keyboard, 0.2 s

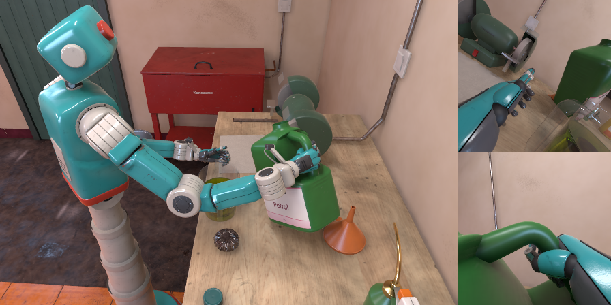R 203 486 667, 37 21 91, 84 -50 -23, 0, tips 24 43 68, 13 23 47, 4 22 47, -6 19 44, -14 19 43. L -32 658 824, 50 0 -86, -86 0 -50, 0, tips 43 -63 53, 15 -54 69, 3 -55 73, -9 -51 70, -21 -45 60. Camera 1657, -1 60 80, 100 1 0

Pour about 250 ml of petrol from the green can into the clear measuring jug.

R> ring 1 0 0
